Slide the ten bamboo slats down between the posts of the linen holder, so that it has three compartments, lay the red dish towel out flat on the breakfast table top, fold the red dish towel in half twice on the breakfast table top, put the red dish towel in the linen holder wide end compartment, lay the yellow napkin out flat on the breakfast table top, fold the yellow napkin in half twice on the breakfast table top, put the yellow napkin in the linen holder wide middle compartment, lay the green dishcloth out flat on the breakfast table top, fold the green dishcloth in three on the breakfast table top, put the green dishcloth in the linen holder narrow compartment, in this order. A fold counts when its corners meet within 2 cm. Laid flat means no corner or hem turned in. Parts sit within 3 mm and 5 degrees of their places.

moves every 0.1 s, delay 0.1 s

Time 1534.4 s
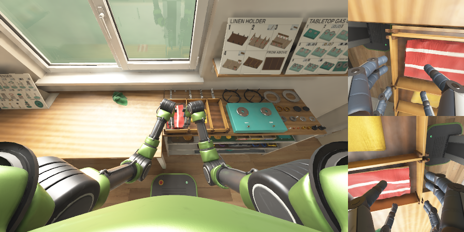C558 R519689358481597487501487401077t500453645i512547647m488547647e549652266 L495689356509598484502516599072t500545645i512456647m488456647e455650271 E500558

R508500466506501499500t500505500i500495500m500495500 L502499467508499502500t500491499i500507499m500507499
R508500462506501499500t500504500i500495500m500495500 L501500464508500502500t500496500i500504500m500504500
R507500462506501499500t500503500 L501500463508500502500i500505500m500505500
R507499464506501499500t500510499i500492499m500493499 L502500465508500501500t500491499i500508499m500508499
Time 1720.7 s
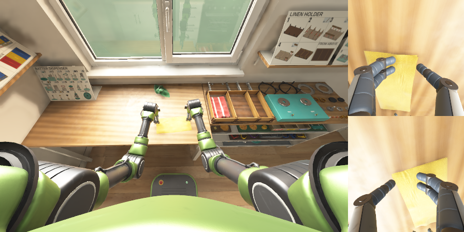C558 R528705378493599493494492400044t500469645i512530647m488530647e547648279 L464705372508599492493508599044t500531645i512470647m488470646e448650273 E500558

hold
hold
hold
hold
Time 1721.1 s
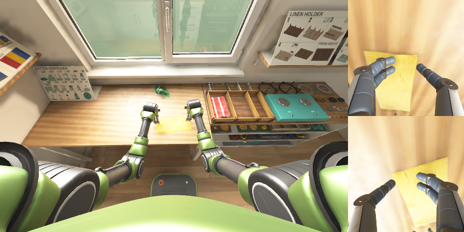C558 R528705378492599493494493400044t500469645i512530647m488530647e547648279 L464705371508599493493507600044t500531645i512470647m488470646e448650272 E500558

R501499499
hold
R501499498
hold
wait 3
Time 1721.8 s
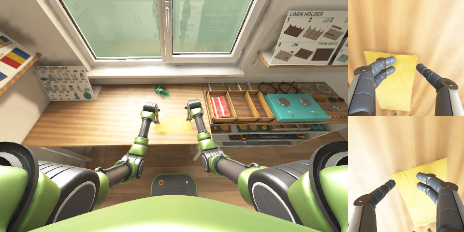C558 R528705378492599493494492400044t500469645i512530647m488530647e547648279 L464705371508599493493507599044t500531645i512470647m488470646e448650272 E500558

R500497500 L500498501
R500495501501500500500 L500496502
R500491503 L500492503501500500500
R501488503502500500500 L500488503502500500500
R501485502502500500500 L499484502
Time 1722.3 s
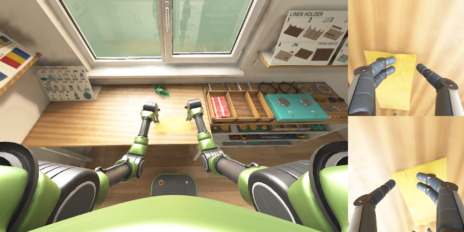C558 R528704378492599494494493400044t500469645i512530647m488530647e547648279 L464703372508599493493507600044t500531645i512470647m488470646e448650273 E500558

R500483499503500501500 L499483499503500499500
R500482494 L499481495
R500480490503500501500 L499480491503500499500
R500478485503501502500 L499478487503500499500
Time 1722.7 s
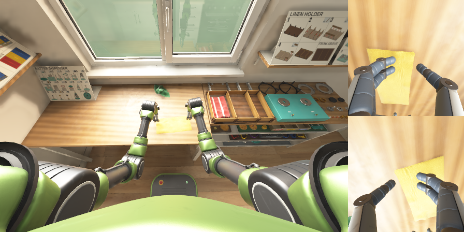C558 R528699378492600496494496400044t500469645i512530647m488530647e547648278 L464698372509600496493504600044t500531645i512470647m488470646e447650272 E500558

R499478482503501502500 L499477485503500498500
R500480481 L499479485
R500483483502500501500 L499483487502500499500
L500490491
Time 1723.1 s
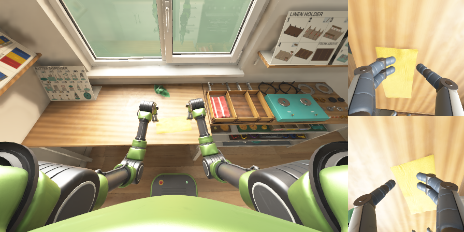C558 R528692373490599499493499400044t500469645i512530647m488530647e548650273 L463691368510599499493501600044t500531645i512470647m488470646e447652267 E500558

hold
R500498497
L500499499
hold
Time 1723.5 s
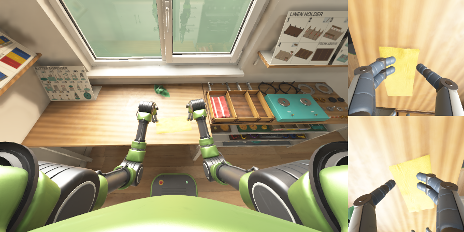C558 R528690372490599500493500400044t500469645i512530647m488530647e549651270 L464690367510599500493500600044t500531645i512470647m488470646e446652265 E500558

hold
hold
R498500499500503500500t500496500i500504500m500504500 L497498497500499499500
R495500498500507499500t500487500i500513500m500513500 L493498494501498499500
R491502497499512498500t500479500i500521500m500520500 L488497490502496499500
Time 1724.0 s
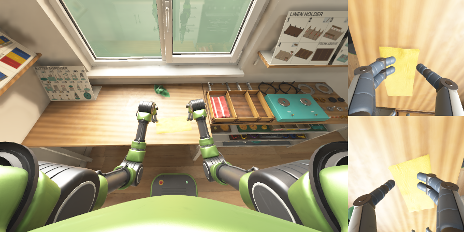C558 R528690371489599500492499400049t500467645i512532647m488532647e549651270 L463689366511599500493501600044t500531645i512470647m488470646e446652265 E500558

R488503495499516497500t500475500i500525500m500525500 L484496488503496499500
R485504494499519497500t500475500i500527500m500527500 L482496486503495499500
R484504493499520497500t500479500i500521500m500521500 L481496485503495499500
R483505494499520497500i500513500m500513500 L482497485503495500500
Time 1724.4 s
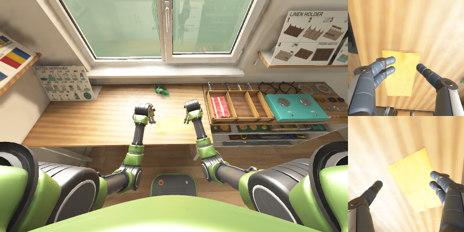C558 R524691370492600501475499403109t500437646i512563648m488563647e547651270 L458689363512599504488498599044t500531645i512470647m488470646e445653261 E500558

R483506494499520496500t500492499i500508499m500508499 L483498485503494500500
R483507495499520496500t500496500 L484499485503494500500
R483507495499520496500 L486498484503494499500
R483505496499520497500 L487497484503495499500
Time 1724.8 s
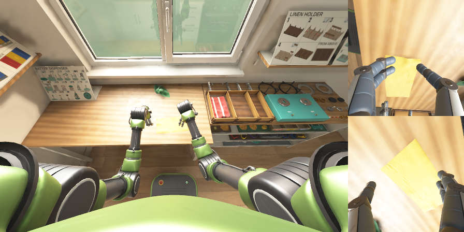C558 R519694368496600501454499411126t500425645i512574647m488573647e544650272 L453688359512599508482495598044t500531645i512470647m488470646e444654254 E500558

R483505495499521497500 L488497483503495499500
R482504495499522498500 L490498482503495499500
R481505495500522498500 L492499481503495500500
R480506495500523499500 L495500480504496500500
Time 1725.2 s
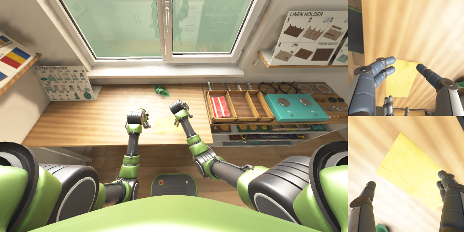C558 R513695367499600500435500424126t500425646i512574647m488574646e540648275 L449687354513599512476492597044t500531645i512470647m488470646e444654247 E500558

R479506495500523499500 L496500480504498501500
R478507495500524500500 L497500480505499502500
R478507495500524500500 L498499482505500503500
R478508495500524500500 L498500482505500503500
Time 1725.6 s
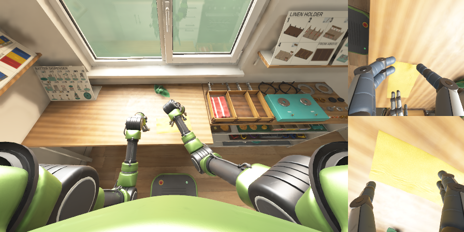C558 R507698366500600500418500443126t500425646i512574647m488574646e535646280 L448688348511598516474487596044t500531645i512470647m488470646e443654239 E500558

R480508495500523500500 L499500482505500502500
R482508496500523500500 L499501481505500502500
R485508496500523500500 L500501479505500502500
R489509497499522500500 L501502479505501503500
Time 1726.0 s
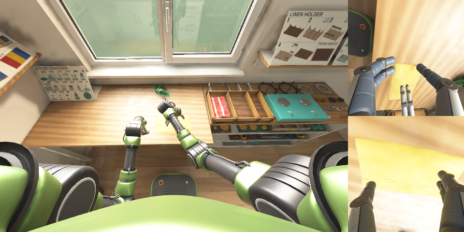C558 R500701365500600501406500466126t500425646i512574647m488574646e530642284 L447688343509597522474481595044t500531645i512470647m488470646e443653230 E500558

R493510498499519501500 L501502478505501503500
R497513499499514501500 L502503479505501503500
R499514501500509501500 L502503479505500502500
R500517501 L503503478505500502500
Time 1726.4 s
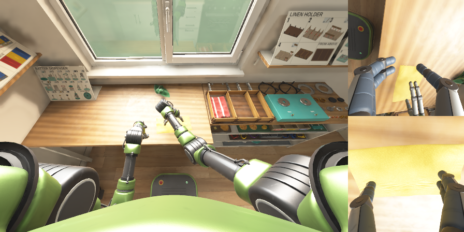C558 R498704364500600500401500484126t500425646i512574647m488574646e527639289 L447689337506596526476476594044t500531645i512470647m488470646e442651220 E500558

R500517501500503501500 L504503478505500502500
R501516500 L504502481505500502500
R501513499 L504502485504500502500
R501508499 L503501490
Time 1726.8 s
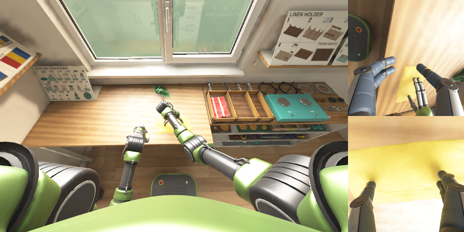C558 R498709365499600500401499489126t500425646i512574647m488574646e526638291 L448690331504595531476470593044t500531645i512470647m488470646e439648211 E500558

R501504499
hold
Rt500501500
R502503499500500501500
hold
R501503498500499501500
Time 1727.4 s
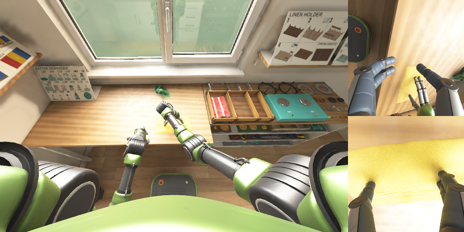C558 R498711365500600500401500489126t500424645i512574646m488574646e525637292 L449690329503594533477468592044t500531645i512470647m488470646e438647209 E500558

R501503498500495501500
R501503498500491500500t500502501i500499501m500500501
R501503498500486500500
R501503498500482500500m500499501
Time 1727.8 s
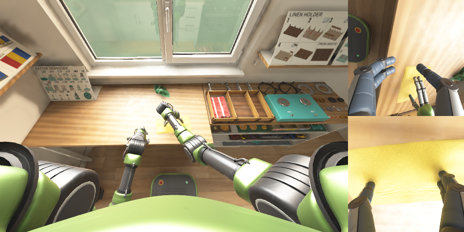C558 R498711365500600500401500484126t500424645i512575646m488575646e526638291 L449690329503594533477468592044t500531645i512470647m488470646e438647209 E500558

R501503497500480500500
R501503497500479501500t500502501i500497501
R501503497500479500500
R501503497499479500500m500498500
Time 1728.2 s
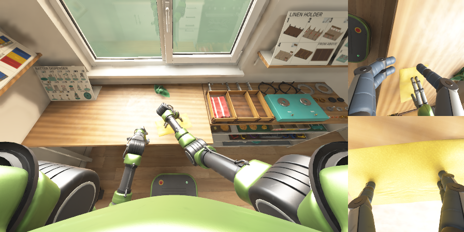C558 R498710365499600500405499467126t500424645i512575647m488575647e527640288 L449690329503594533477468592044t500531645i512470647m488470646e438647209 E500558

R501503497499479500500t500503501i500498500
R501503497500479500500m500498500
R501502498500479500500
R501502498500478501500t500503502
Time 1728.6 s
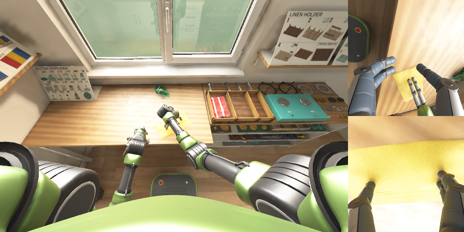C558 R498711365500600500416500445126t500424645i512574646m488574646e529643284 L449690329503594533477468592044t500531645i512470647m488470646e438647209 E500558

R502502497500478501500m500499501
R502503497500479501500
R502503497500479500500
R501503497499479500500t500504501
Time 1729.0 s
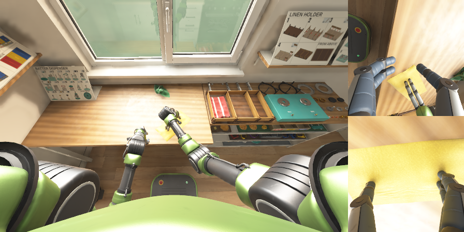C558 R498710365500600500430500428126t500424646i512573646m488574647e532645280 L449690329503594533477468592044t500531645i512470647m488470646e438647209 E500558

R501503497499479500500
R501503497499479500500
R501503497500478501500
R501503496500478501500i500500501
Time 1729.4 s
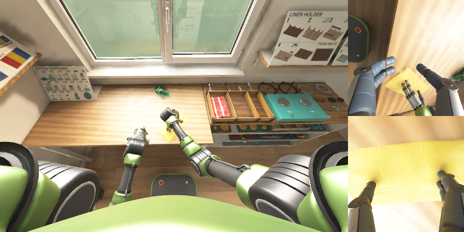C558 R498710364500600500448500415126t500425645i512573646m488574647e534647277 L449690329503594533477468592044t500531645i512470647m488470646e438647209 E500558

R501503497500478501500
R501503496499479500500m500499500
R501503496499479500500
R501503496500479500500
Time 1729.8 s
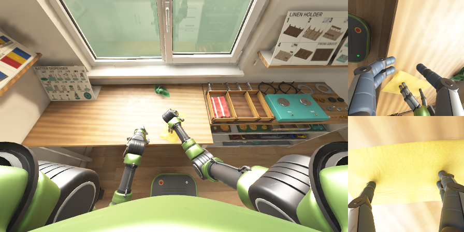C558 R498710364500600500468500405126t500425645i512575647m488574647e537648274 L449690329503594533477468592044t500531645i512470647m488470646e438647209 E500558

R501504495500479500500
R501503494500479500500
R501503494499480500500
R502503493499484500500
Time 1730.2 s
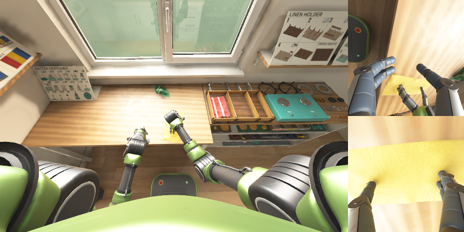C558 R497710363500600500489500401126t500425645i512575647m488574646e539650272 L449690329503594533477468592044t500531645i512470647m488470646e438647209 E500558

R502503492i500498500
R501503489t500502501
R501503486i500498500m500500501
R501503482
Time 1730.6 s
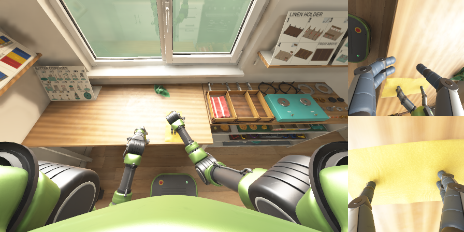C558 R498710361500600500500500400126t500425645i512573647m488573647e540650269 L449690329503594533477468592044t500531645i512470647m488470646e438647209 E500558

R501502480t500503502
R501503477
R501503475i500501500
R502503473t500504502
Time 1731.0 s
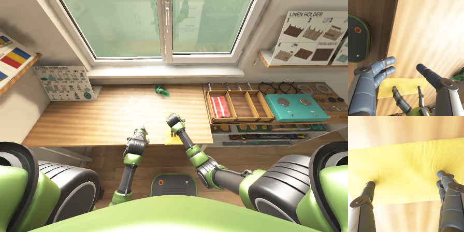C558 R497710357500600499500499400126t500424645i512572647m488574647e542652265 L449690329503594533477468592044t500531645i512470647m488470646e438647209 E500558

R501503471i500501500m500500499
R501503472
R500503476
R501503482
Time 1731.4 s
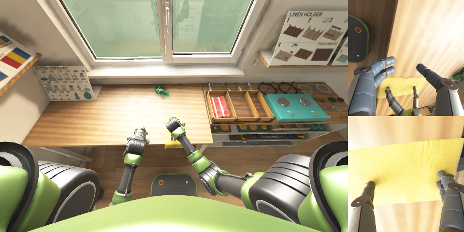C558 R497710348500600500500500400126t500424646i512574647m488574647e545653259 L449690329503594533477468592044t500531645i512470647m488470646e438647209 E500558

Rt500505501
hold
Rt500505501
hold
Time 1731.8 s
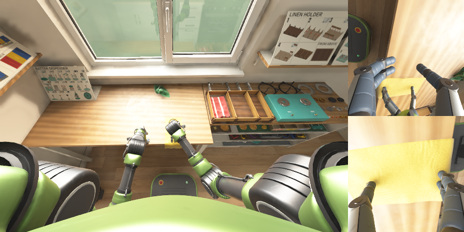C558 R497710345500600500501500400126t500425645i512574647m488574646e547654257 L449690329503594533477468592044t500531645i512470647m488470646e438647209 E500558

R501502498
hold
hold
hold
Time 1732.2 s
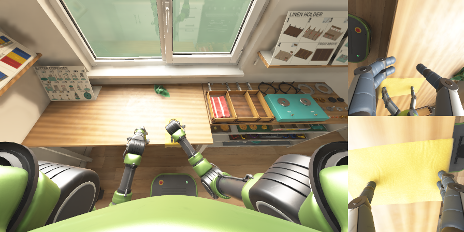C558 R497710345500600500501500400126t500426645i512574647m488574646e547654256 L449690329503594533477468592044t500531645i512470647m488470646e438647209 E500558

R502497497501500500500t500503502
R502492496502500500500
R503487495503500500500
R502483496503500500500t500499500
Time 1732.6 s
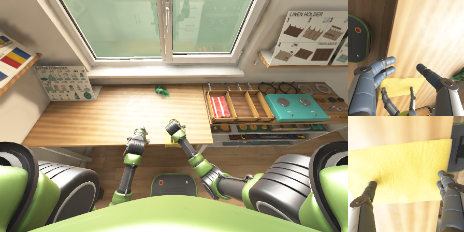C558 R498709344500600501500501400126t500428647i512574647m488574646e547654255 L449690329503594533477468592044t500531645i512470647m488470646e438647209 E500558

R502482497503500500500t500497499
R502482497503500500500
Rt500498499
R501493498
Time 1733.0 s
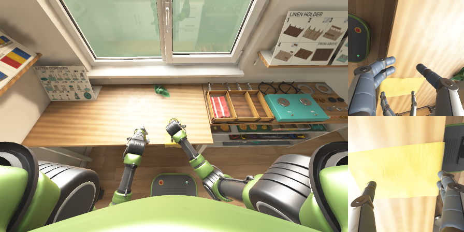C558 R498704344500600504500504400126t500426646i512574647m488574646e548654254 L449690329503594533477468592044t500531645i512470647m488470646e438647209 E500558

hold
hold
hold
hold
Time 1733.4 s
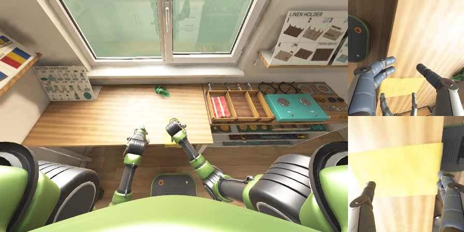C558 R498703343500600505500505400126t500425646i512574647m488574646e549654253 L449690329503594533477468592044t500531645i512470647m488470646e438647209 E500558

hold
hold
hold
R502499495502501501500t500507500i500493500m500492500 L505501497501501500500
R504499490504501501500t500512500i500488500m500487500 L510503494501502500500
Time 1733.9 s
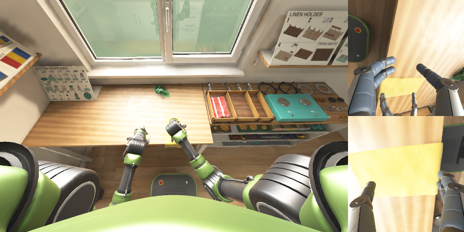C558 R498703343500600505501505400126t500425646i512574647m488574646e549654253 L449690329503594533477468592044t500531645i512470647m488470646e438647209 E500558

R508499482506500502500t500511500i500489500m500488500 L516506489502503499500
R510498477508500503500t500510500i500489500m500488500 L522508486503504499500
R512499473509500503500t500510500i500489500m500488500 L525508484504504499500
R512499472510500503500t500510500i500489500m500488500 L527508483504505499500
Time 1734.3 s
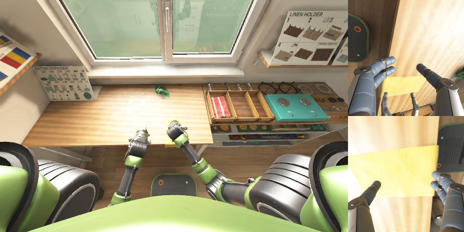C558 R500703339498599510500510400104t500438646i512560647m488559647e553654247 L453691327504594535479467592044t500531645i512470647m488470646e435646207 E500558

R511499472510500504500t500510499i500489499m500488500 L527508484504505499500
R510499472510500504500t500510499i500489499m500488500 L527509484504505499500
R510499472510501504500t500511500i500488500m500488500 L528509484504505499500
R510499472510501504500t500512500i500488500m500489500 L528508484504505499500
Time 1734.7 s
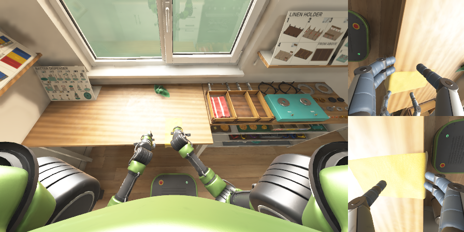C558 R503702331494598521499521402077t500451645i512546646m488544647e562654236 L461694322507592539483463591044t500531645i512470647m488470646e426644205 E500558

R511498472510500504500t500512500i500495500m500495500 L529508483504505499500
R511498471510500504500t500505500i500495500m500496500 L529507483504504499500
R511498471510500504500i500499500m500499500 L529508484504505499500
R512499472510501503500t500505499i500494500m500494499 L528509484504505499500
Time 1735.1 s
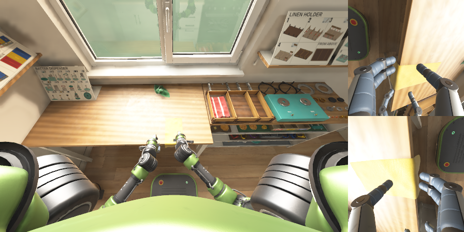C558 R507702323490594531497531405055t500464646i512537646m488535647e572651228 L470697317509590542488459590044t500531645i512470647m488470646e416643209 E500558

R512500472510501503500t500503500i500497500m500499500 L527510484504505499500
R512500472510500503500t500506499i500496499m500496499 L526510485504505498500
R510499476508500503500t500499500i500500501m500501500 L522508488
R508499482507500503500t500499500i500501500 L517506491502503499500
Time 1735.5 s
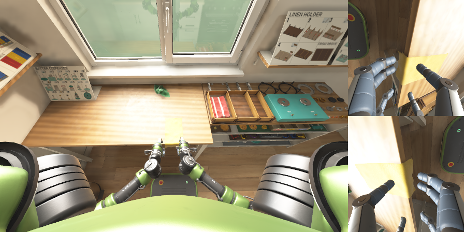C558 R510702315488591540495540409049t500467645i512533646m488532646e584647223 L478699313512588545491455589044t500531645i512470647m488470646e409643216 E500558

R505499489 L511503494
hold
hold
hold
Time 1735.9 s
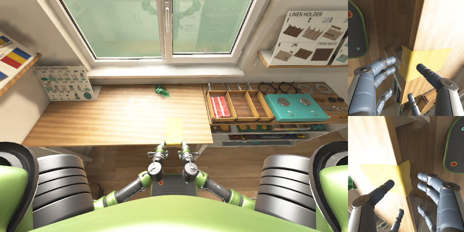C558 R512701310485587547494547412049t500466645i512533646m488532646e590644223 L483701310514587547494453588044t500531645i512470647m488470646e407643220 E500558

hold
Lt500511500i500509500m500509500
Lt500529500
Lt500521502
Lt500522499
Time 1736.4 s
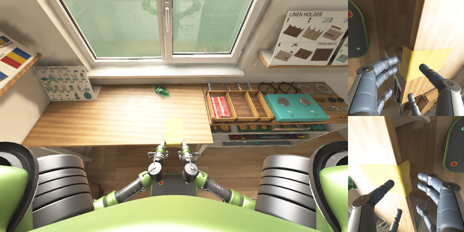C558 R512701310485587547494547412049t500466645i512533646m488532646e591644223 L483701310515587547494453588050t500543646i512476647m488476646e407643220 E500558

Lt500522496
Lt500521495
Lt500517495
Lt500513496
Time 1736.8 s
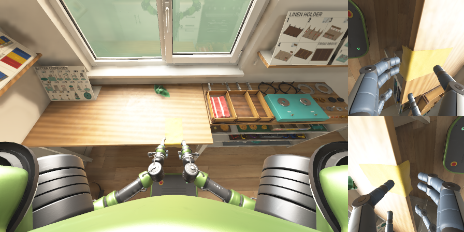C558 R512701310485587547494547412049t500466645i512533646m488532646e591644223 L483701310515587547494453588076t500572644i512479647m488479646e407643220 E500558

Lt500511496
Lt500510496
Lt500510495
Lt500510494
